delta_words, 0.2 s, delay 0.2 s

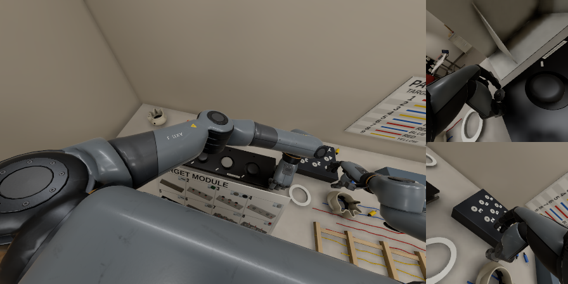R 499 579 196, -1 100 0, 27 0 96, 52, tips 17 12 124, 27 81 124, 6 81 125, -13 40 67. L 264 628 194, 0 100 0, 33 -1 94, 24, tips 16 -19 123, 26 -74 125, 6 -44 74, -13 -40 67. Base. Head 17 57. Camera 685, 0 84 54, 100 0 0

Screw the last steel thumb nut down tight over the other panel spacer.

R left 1 tipaway 0 close 1t500500500i500500500m500500500r500500500 L right 1 away 2 ccw 26 open 1t500501500i500500500m500500500r500500499 B500500500
